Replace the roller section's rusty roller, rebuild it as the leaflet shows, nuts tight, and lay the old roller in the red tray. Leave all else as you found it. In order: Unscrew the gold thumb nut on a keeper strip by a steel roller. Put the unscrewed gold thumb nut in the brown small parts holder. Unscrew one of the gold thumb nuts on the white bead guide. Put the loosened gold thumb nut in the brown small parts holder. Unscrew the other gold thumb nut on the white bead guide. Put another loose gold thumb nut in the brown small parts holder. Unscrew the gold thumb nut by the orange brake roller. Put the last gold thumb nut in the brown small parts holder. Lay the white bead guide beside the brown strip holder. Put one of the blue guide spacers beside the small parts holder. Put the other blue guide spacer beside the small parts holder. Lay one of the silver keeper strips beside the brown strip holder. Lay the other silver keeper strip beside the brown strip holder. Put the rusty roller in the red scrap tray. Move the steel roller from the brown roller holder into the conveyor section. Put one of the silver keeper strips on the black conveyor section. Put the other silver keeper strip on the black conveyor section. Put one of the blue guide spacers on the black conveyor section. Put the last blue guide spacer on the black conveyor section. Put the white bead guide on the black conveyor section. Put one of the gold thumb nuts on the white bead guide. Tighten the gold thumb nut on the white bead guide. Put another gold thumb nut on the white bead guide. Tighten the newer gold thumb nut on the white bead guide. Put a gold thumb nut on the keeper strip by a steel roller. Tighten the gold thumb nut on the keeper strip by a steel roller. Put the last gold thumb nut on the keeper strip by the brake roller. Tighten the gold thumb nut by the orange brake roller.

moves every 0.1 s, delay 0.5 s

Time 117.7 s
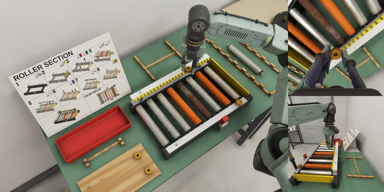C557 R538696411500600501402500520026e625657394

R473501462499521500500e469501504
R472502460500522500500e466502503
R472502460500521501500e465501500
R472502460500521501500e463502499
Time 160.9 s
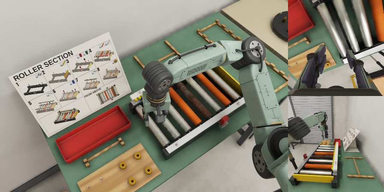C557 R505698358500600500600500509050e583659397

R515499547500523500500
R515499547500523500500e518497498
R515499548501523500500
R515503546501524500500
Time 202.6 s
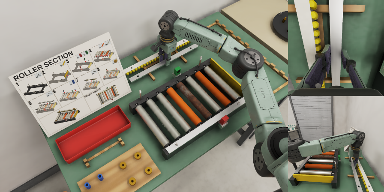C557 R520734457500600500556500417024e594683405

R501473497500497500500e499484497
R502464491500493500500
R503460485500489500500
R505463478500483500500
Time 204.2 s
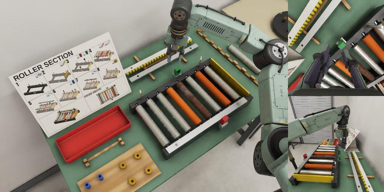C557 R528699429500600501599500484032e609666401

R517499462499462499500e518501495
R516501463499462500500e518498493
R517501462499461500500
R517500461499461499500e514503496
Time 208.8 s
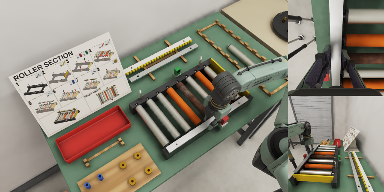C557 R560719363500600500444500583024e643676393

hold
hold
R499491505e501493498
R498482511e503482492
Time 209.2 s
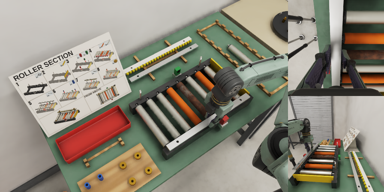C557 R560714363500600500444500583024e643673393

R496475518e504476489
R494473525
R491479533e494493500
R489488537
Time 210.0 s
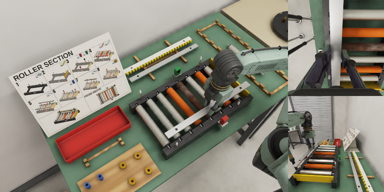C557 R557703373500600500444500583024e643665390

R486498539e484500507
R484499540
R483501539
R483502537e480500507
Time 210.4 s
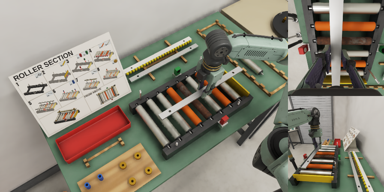C557 R552700390500600499444501583024e639666393

R483501538
R482500538
R482500538e475500506
R484502538
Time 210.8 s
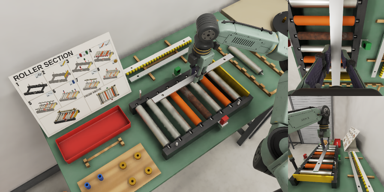C557 R546699408500600499444501583024e631667396

R484507536
R483515534e475506506
R484524529
R486531523
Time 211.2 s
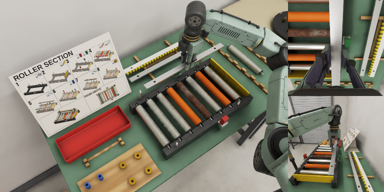C557 R538700424500600499444501583024e621667400

R489536517
R491538512e495517504
R494540506
R497539501
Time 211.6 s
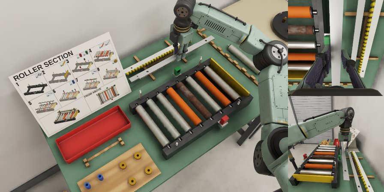C557 R531704440500600499444501583024e609669402

R499532499
R500520500
R501510499e502502500
hold
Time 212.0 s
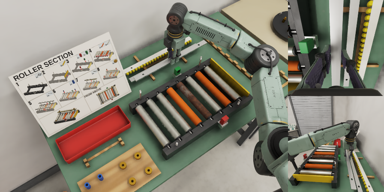C557 R526720447500600500444500583024e604677404

R500498500
hold
R500500500
R500503500
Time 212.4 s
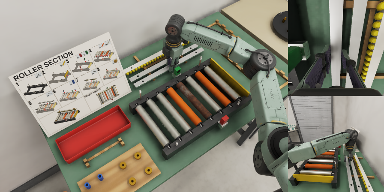C557 R526733447500600500444500583024e605684406

R500505500
hold
hold
hold
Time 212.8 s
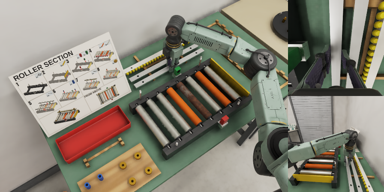C557 R526733447500600500444500583024e606684405

hold
R500501500500500500515
R500501500500500500506
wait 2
R500494500
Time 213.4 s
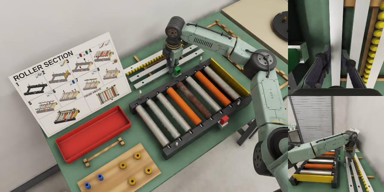C557 R526734447500600500444500583024e606684406

R500484500
R501473498500502500500
R503465495500506500500e500481497
R505460489500511500500
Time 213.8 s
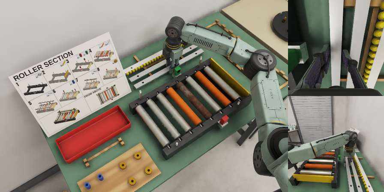C557 R526734447500600500444500583031e606685406

R506459483500516500500
R508463479500520500500e509478494
R508466477499522500500
R509471476499522500500
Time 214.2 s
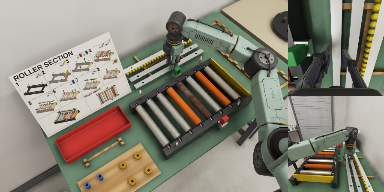C557 R526726446500600500446500584031e605682405

R509479475499522499500
R510487473499522500510e517486494
R511493472500522500500
R512497471500523500500
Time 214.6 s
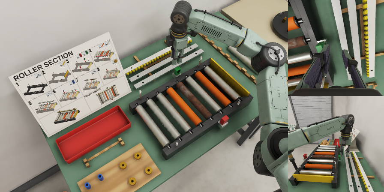C557 R529709439500600501470499595031e609672403

R511501471499522500500
R511502470499522500500e518491491
R511501471499522500500
R511500470499522500500
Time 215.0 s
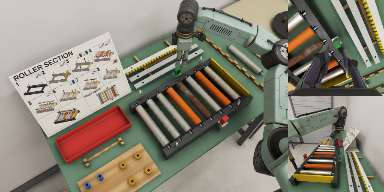C557 R534701427500600501503499600035e615666400

R511501470499522500500e517489489
R511504471499522500500
R511507472499522500500e515501494
R511515476499522500500e514511500
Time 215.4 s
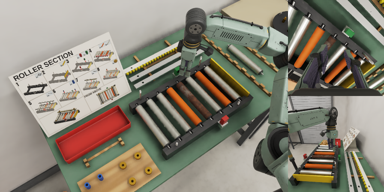C557 R539701414500600501536499593041e624662397

R510527481499521500500
R507530487499515500500
R504526494499507500500
R501516499
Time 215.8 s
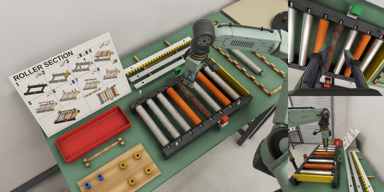C557 R544702401500600501565499576041e631657392

R500507500500500500500
hold
hold
hold
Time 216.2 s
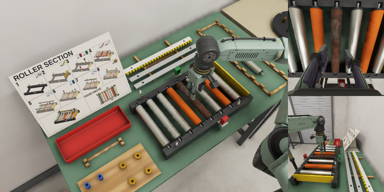C557 R548713394500600500583499556041e637661392

R500504500
R500509500
R500513500
R500516500e501504501
R500517500
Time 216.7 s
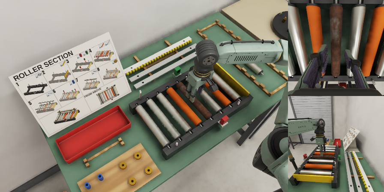C557 R548715394500600500583500556041e637663392

R500517500
R500514500
R500509500
R500504500
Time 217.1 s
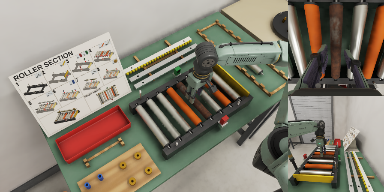C557 R548719394500600500583500556041e638665393

hold
hold
R500500500500501500479
hold
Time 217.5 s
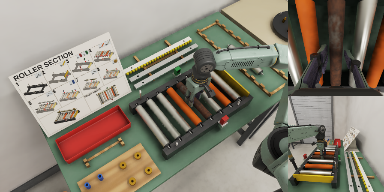C557 R548726394500600500583500556041e638667394

hold
hold
hold
hold
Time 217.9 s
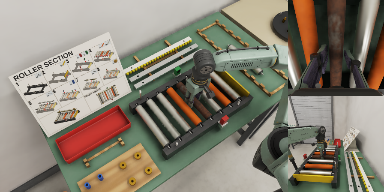C557 R548727394500600500583500556041e638668394

hold
hold
R500496500
R500492500
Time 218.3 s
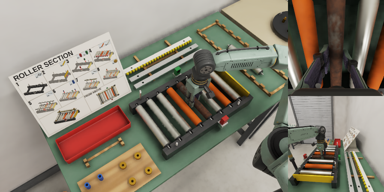C557 R548727394500600500583500555031e638668394

R500488500
R501486500
R500484500e500491496
R500485500
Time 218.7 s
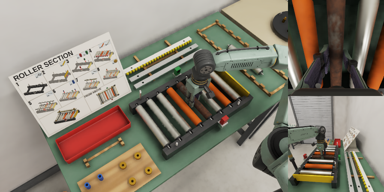C557 R548727394500600500583500555030e638668394

R500488500
R500492500
R499496500
hold
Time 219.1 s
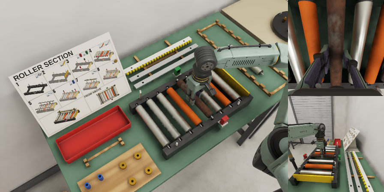C557 R548722394500600500583500555030e638666393

R500499500
hold
R500498500
R499489499
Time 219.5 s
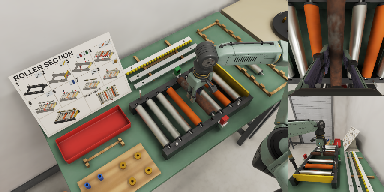C557 R548718394500600500583500555030e638663392

R498478499
R497466498500499500500e494484496
R492461497500497500500
R481468493500492500500
R470479490500487500500e468490507
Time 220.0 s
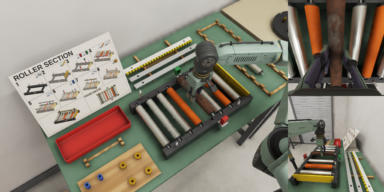C557 R548717394500600500583500555030e638663392

R463490488500483500500
R462497487500483500500
R462500487500483500500e461499509
R462500487500482501500
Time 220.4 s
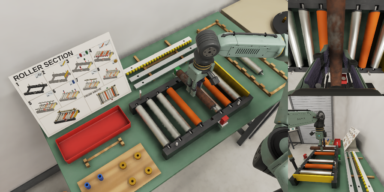C557 R545702393500600500581500558030e635658391

R462499487500481501500
R462499487500481501500e460502503
R461499486501482501500
R462499486501483501500
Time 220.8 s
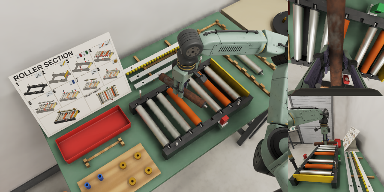C557 R529699387501600500564500577030e619655395

R462500487500482500500e460503497
R462500487500482500500
R462499487500482501500
R461499487500481501500
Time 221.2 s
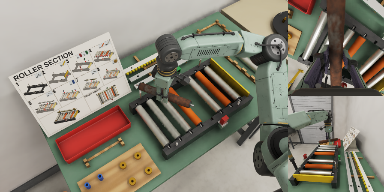C557 R512699381501600500540500592030e601656397

R462500488500482501500e463503488
R461499487501482501500
R461500487501483501500
R459502487500482501500
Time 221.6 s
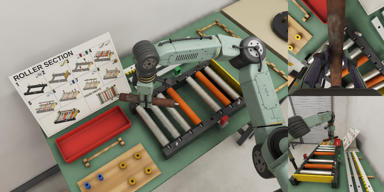C557 R495699375501600500513500599030e582657396

R459505488500483501500e462506478
R459507488501485501500
R458509488501486501500
R458512489500487501500
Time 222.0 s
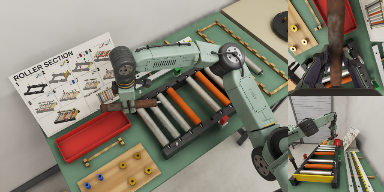C557 R477699369501600500485500599030e564660391

R461516491500489501500e467509470
R464520491501490501500
R475529494501493501500
R488538498500496501500
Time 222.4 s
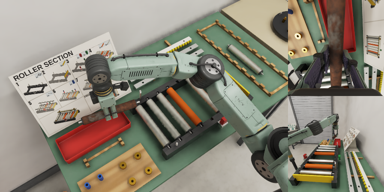C557 R459701363501600500461500592030e547663381

R495543501e501520510
R498542501
R500532500
R501521500
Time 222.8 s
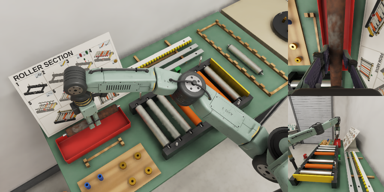C557 R443710359501600500446501584030e531668367

R501510500
hold
hold
hold
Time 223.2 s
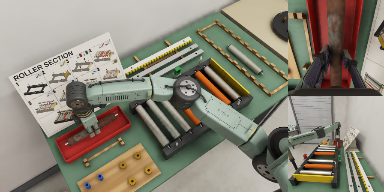C557 R441728359501600500444500583030e529678368

R500501501
R500503501
R500505500
R500506500
R500505500
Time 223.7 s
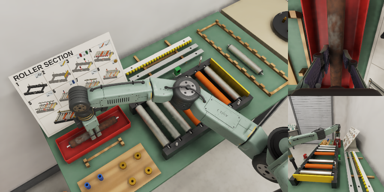C557 R441732359500600500444500583030e530681370

R501503500
R501501500
R500500500
hold
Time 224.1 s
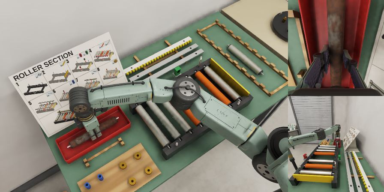C557 R441734359500600500444500583030e530682370

hold
R500500500500500500515
hold
hold
hold
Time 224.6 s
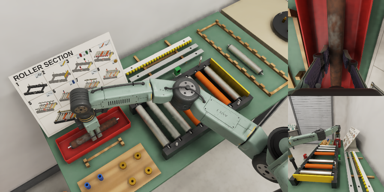C557 R441736359500600500444500583030e530683371

hold
hold
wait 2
R500498500
R500488500e500490498
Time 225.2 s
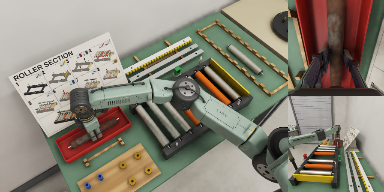C557 R441736359500600500444500583037e530683371

R501475500
R504461500501501500500
R510454501500502500500
R523457504500504500500e519476513
R536467506500507500500
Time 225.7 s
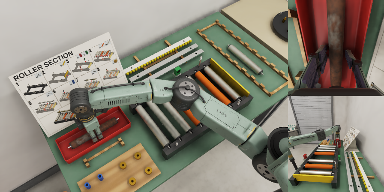C557 R441735359500600500444500583046e530683371

R543474507500509499500
R547476508500509499500e540483529
R547478508499509499500
R547479509499510499500
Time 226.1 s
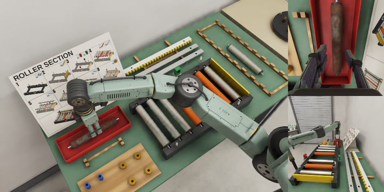C557 R443720359500600500445500584046e531675370

R548481513499511499500e543487520
R547486517499511499500
R547491521499512499500e546493517
R547495524499512499500
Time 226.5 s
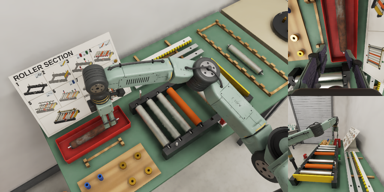C557 R461707362499600501456499590045e547666382

R544499526500512499500
R543501527500512499500e545500510
R544502529499513499500
R544501528499513499500e546501505
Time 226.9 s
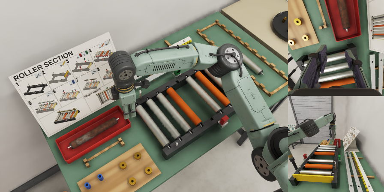C557 R481699368499600501470499595046e566661392

R545501529500513499500
R545500529500512499500
R545501529500512499500e546504498
R544501528500512500500
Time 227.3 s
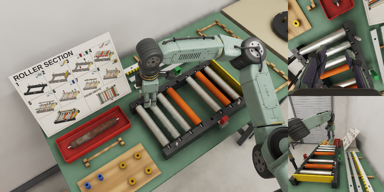C557 R501698379499600501489499599046e587660398

R544501528500513500500e542504493
R545501530500513499500
R545501529500512499500e537504489
R544501528500512499500
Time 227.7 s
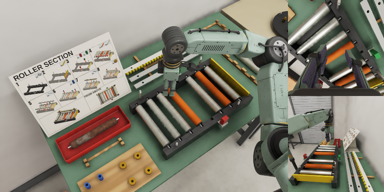C557 R521698392500600500508500600045e607662400

R544500529500513499500
R544500529500513500500e530504486
R545500529500513500500e531494480
R545500528500512499500e528487478
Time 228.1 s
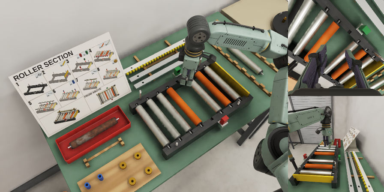C557 R540698405500600500527500596045e627664397

R544500527500512499500
R544501528500513500500e520501486
R543502529501512500500
R543504529501511499500e514504490
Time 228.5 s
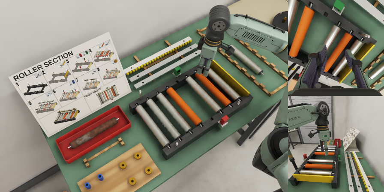C557 R560699417500600500545500589045e641666391

R542507529500511499500
R541510529500510499500
R541513530501509500500e508507496
R539515531501508500500
